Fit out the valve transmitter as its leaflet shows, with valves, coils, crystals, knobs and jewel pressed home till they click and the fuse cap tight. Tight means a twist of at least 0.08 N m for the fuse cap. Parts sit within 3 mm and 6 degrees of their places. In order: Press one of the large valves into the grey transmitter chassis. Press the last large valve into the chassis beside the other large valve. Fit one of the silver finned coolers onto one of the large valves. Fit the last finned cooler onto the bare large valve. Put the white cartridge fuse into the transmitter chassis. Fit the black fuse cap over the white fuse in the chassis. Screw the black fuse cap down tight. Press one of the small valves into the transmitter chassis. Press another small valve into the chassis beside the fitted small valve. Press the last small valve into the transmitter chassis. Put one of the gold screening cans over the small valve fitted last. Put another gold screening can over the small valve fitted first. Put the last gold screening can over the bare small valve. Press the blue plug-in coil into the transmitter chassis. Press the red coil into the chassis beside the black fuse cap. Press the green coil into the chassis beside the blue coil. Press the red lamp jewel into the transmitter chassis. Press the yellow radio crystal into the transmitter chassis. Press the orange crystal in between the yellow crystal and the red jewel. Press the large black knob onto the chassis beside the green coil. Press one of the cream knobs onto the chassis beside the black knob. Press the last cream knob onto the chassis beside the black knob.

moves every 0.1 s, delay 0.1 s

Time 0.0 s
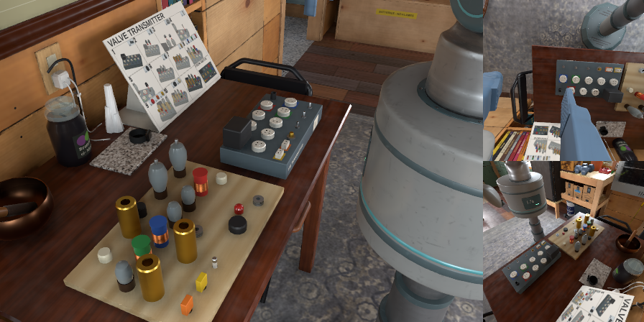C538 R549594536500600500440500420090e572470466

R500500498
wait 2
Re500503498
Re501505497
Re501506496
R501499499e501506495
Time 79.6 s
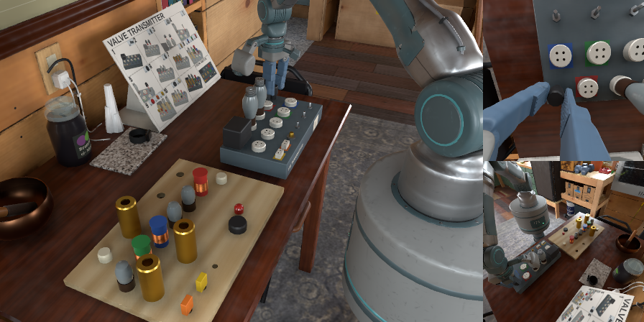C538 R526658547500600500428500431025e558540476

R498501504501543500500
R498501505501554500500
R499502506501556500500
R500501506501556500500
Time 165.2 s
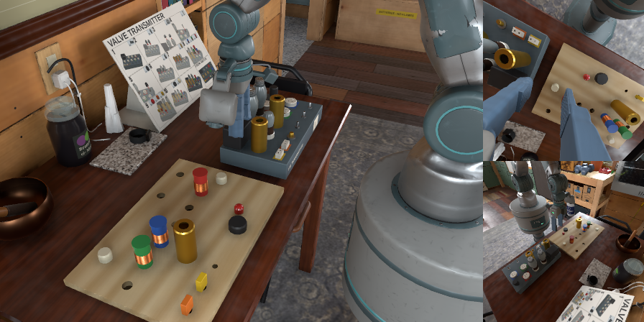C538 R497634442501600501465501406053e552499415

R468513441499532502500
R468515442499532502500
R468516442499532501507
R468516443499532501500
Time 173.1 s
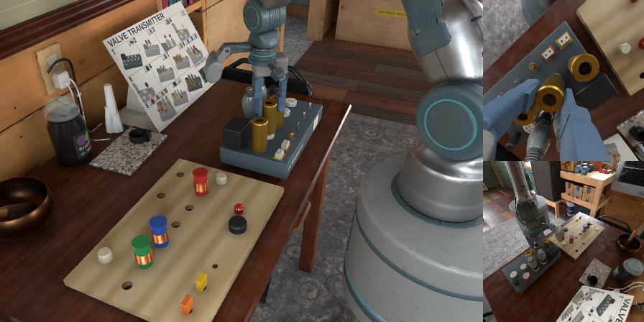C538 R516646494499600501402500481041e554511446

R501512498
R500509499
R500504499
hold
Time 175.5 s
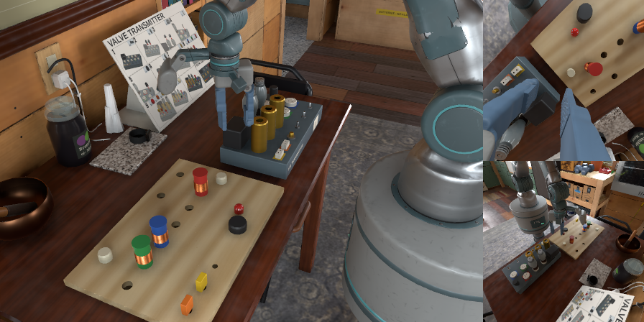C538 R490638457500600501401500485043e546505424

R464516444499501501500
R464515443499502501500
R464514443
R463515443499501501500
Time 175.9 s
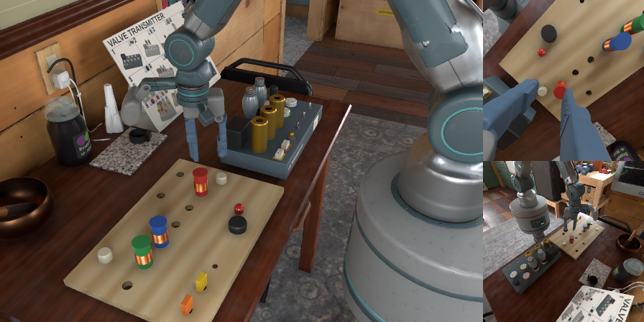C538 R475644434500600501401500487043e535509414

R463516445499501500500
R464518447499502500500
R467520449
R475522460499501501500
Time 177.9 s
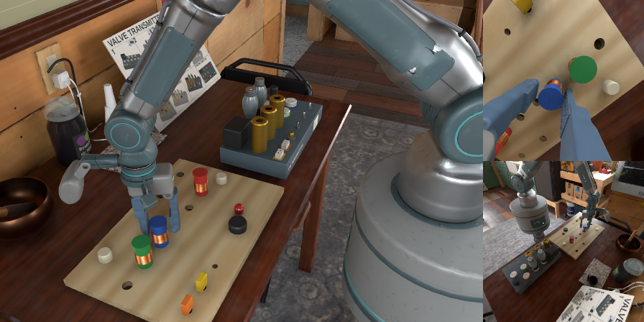C538 R455664404499600500400500491043e515526400

hold
R501501500500500500460
R502501500500500500460
R502500500500500500460
R501500500500500500467
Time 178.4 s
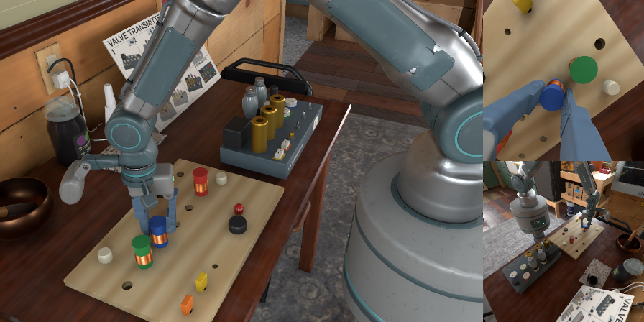C538 R455664404500600501400500491033e515526400

hold
hold
R502497501
R502492501
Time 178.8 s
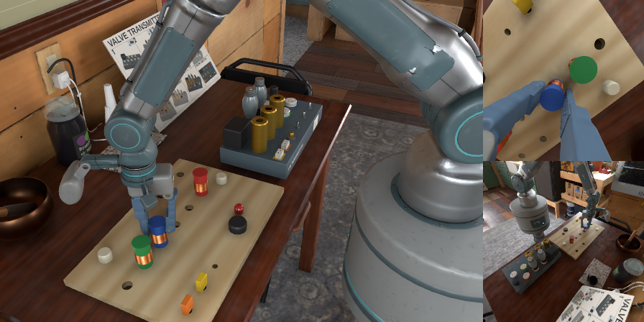C538 R455664404500600501400500491032e515526400

R501487501
R501484500
R501487500
R502493500
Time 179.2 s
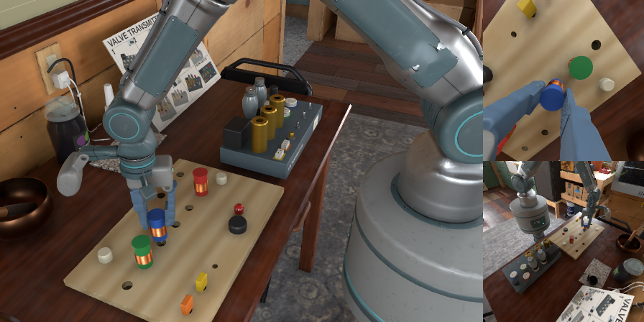C538 R455658404500600501400500491032e518523400

hold
hold
hold
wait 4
R502486500
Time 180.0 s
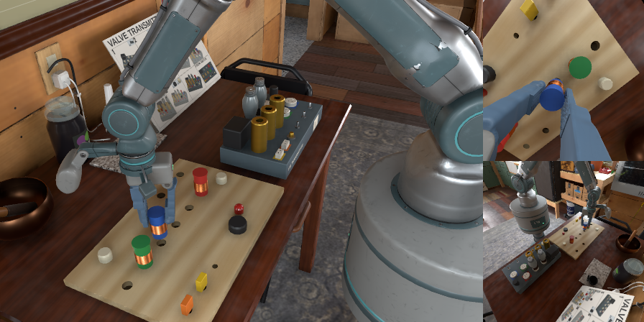C538 R455658405500600501400500491032e518522400

R504472503
R511462516
R519463531
R526470544
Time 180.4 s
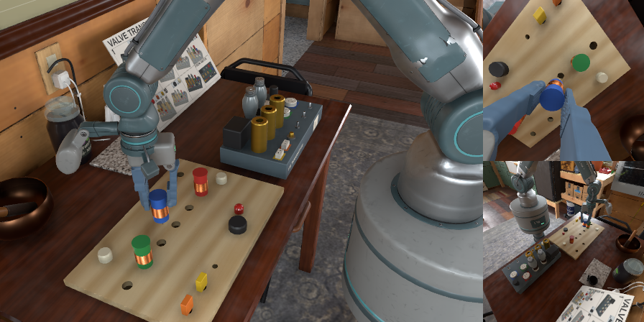C538 R459644411499600500400499490032e527514403

R531478550
R534484554
R534486555
R532489556
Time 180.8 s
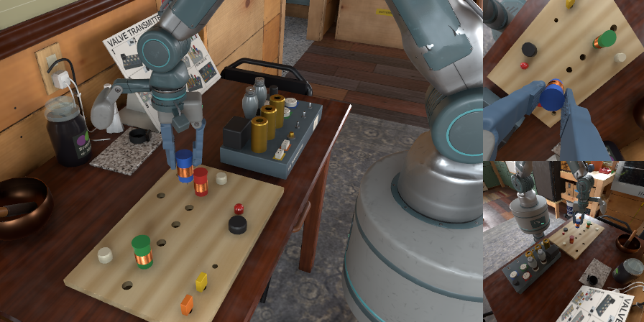C538 R472636432499600500400499490032e538507412

R531491556
R532491555
R534489554
R535488554
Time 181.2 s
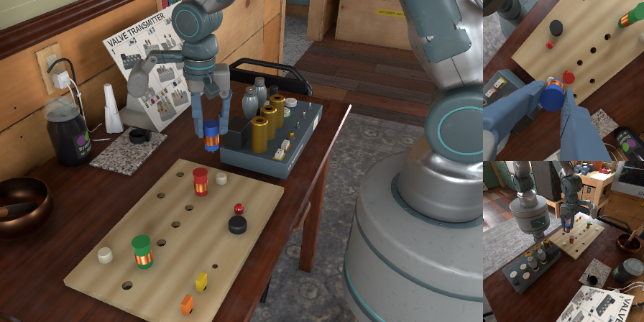C538 R485632454499600500400499491032e547504421

R535488555
R534488555
R533486555
R534486555
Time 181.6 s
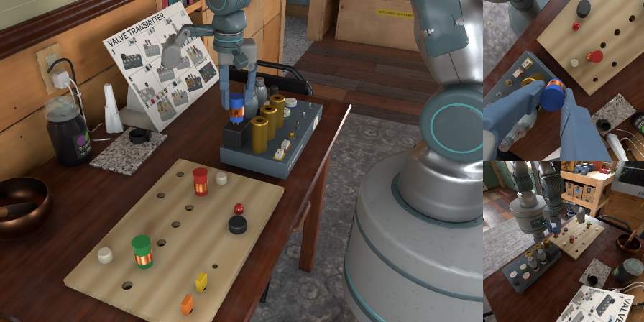C538 R499626477499600500400499491032e555502429

R534487555
R534488555
R534487556
R532489556
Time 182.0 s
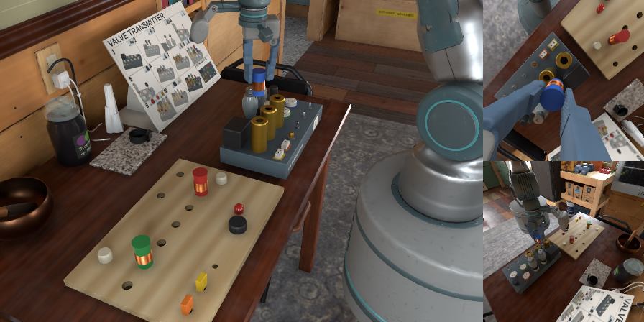C538 R513620499499600500400499491032e562503437

R530491555
R530491553
R532490553
R534495553
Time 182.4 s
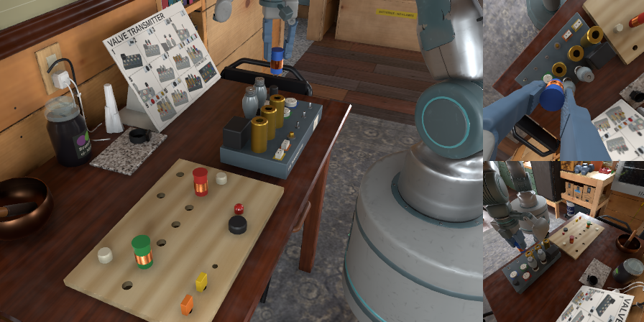C538 R525616522499600500400499490032e566507448

R533504552
R525526541
R515546526
R506558511
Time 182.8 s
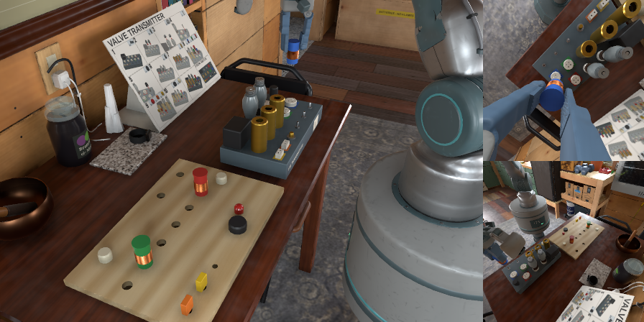C538 R536625539499600499400499491032e568517461

R502558503
R501551499
R501540498
R501522497
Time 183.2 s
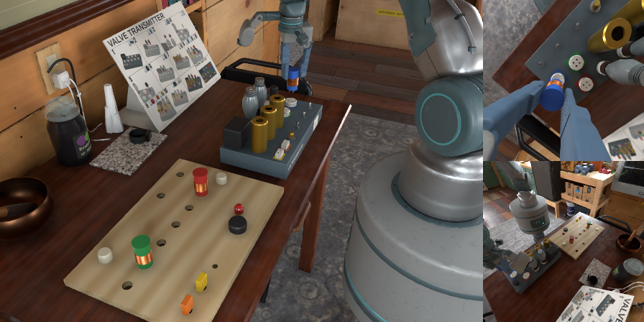C538 R537646540500600500400500491032e565525469

R501508498
hold
hold
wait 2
R499500497
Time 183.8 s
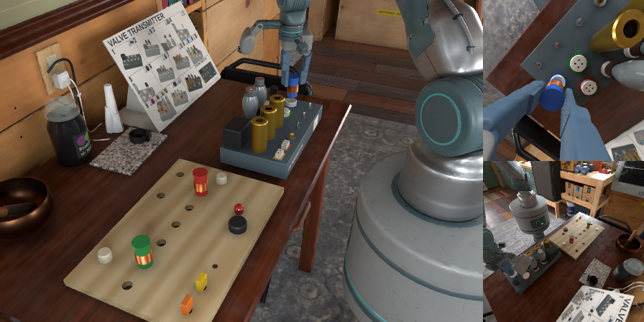C538 R537648540500600500400500491032e565526469

hold
hold
hold
R500502499
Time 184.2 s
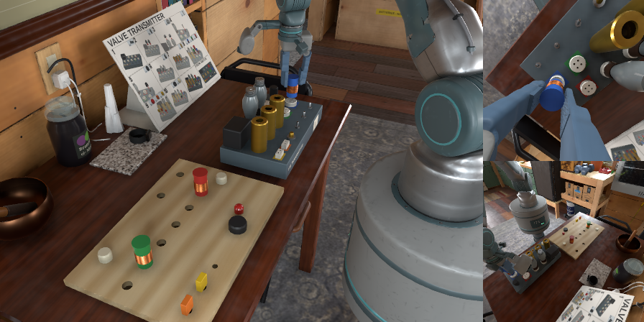C538 R537648540500600500400500491032e565526469

R499504499
R499506499
R499508498
R500510498
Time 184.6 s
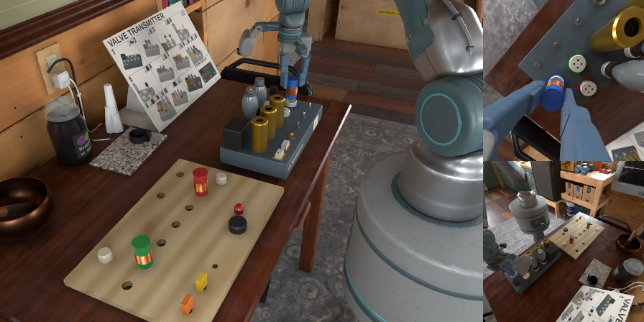C538 R537650540500600500400500491032e565527470

R500511498
R499507498
hold
R499504498
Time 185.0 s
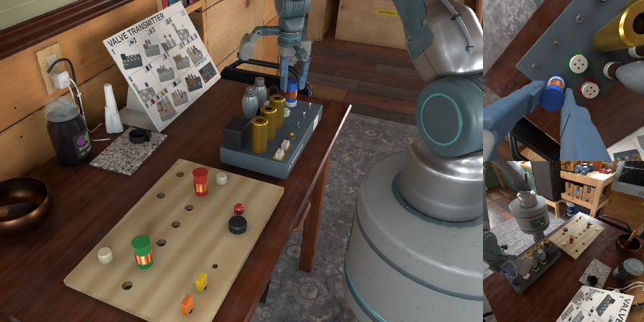C538 R537652540500600501400500491032e564528471

hold
hold
R498503498
R497502498500500500515
R497502498500500500509
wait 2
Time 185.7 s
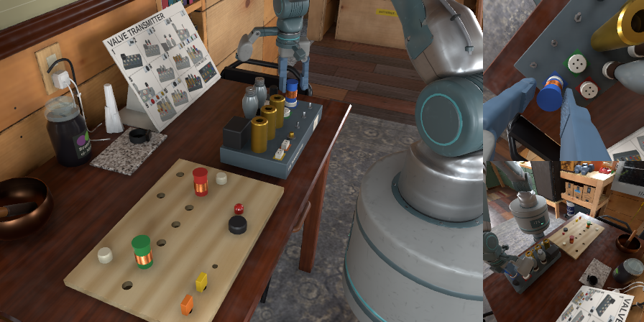C538 R536652540500600500400500491044e564529471

hold
hold
R500498499
R501486499
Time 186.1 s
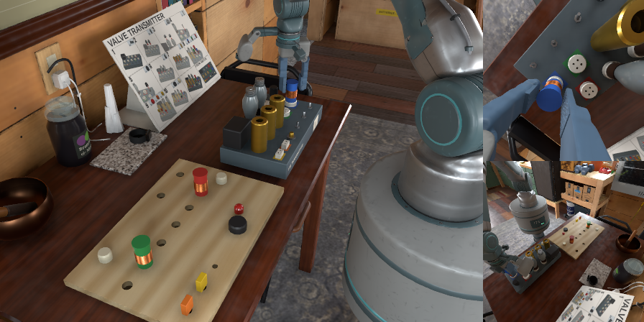C538 R536652540500600500400500491041e564529471

R502472498
R501456495
R497449489
R484454475
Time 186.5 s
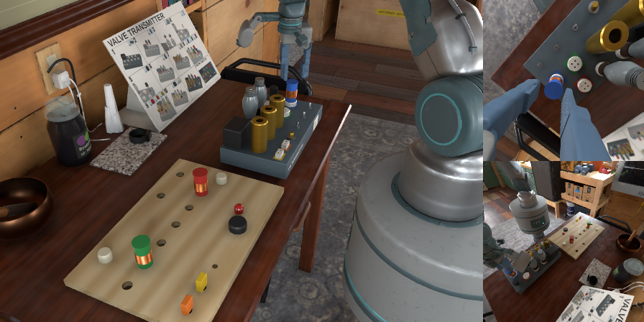C538 R536636538500600501400500491041e566520464

R472468460500500500505
R465484449
R464495445
R465502444
